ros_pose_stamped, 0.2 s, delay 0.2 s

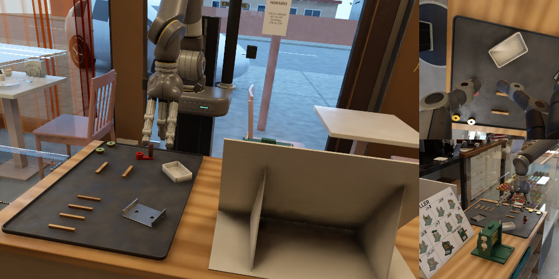R 480 21 126, 2 1 -100, 99 13 2, 26, tips 0 -26 176, 30 118 163, 0 24 178, -30 125 157. Base. Camera 1291 245 464, -91 -10 -39, -14 99 9
pose: {position: {x: 0.4803, y: 0.0208, z: 0.1262}, orientation: {x: 0.658, y: 0.753, z: 0.010, w: 0.006}}
gripper: {position: 0.0264}
thumb: {thumb_x: 0.0000, thumb_y: -0.0262, thumb_z: 0.1756}
index: {index_x: 0.0303, index_y: 0.1182, index_z: 0.1626}
middle: {middle_x: 0.0000, middle_y: 0.0236, middle_z: 0.1778}
ring: {ring_x: -0.0303, ring_y: 0.1248, ring_z: 0.1567}
base: {forward: 0.0000, left: 0.0000, turn_left: 0.000}

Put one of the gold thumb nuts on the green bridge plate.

pose: {position: {x: 0.4704, y: -0.0939, z: 0.0952}, orientation: {x: 0.637, y: 0.771, z: 0.002, w: 0.003}}
gripper: {position: 0.0266}
thumb: {thumb_x: 0.0000, thumb_y: -0.0263, thumb_z: 0.1755}
index: {index_x: 0.0303, index_y: 0.1243, index_z: 0.1565}
middle: {middle_x: 0.0000, middle_y: 0.0237, middle_z: 0.1779}
ring: {ring_x: -0.0303, ring_y: 0.1247, ring_z: 0.1568}
base: {forward: -0.0001, left: 0.0000, turn_left: 0.000}
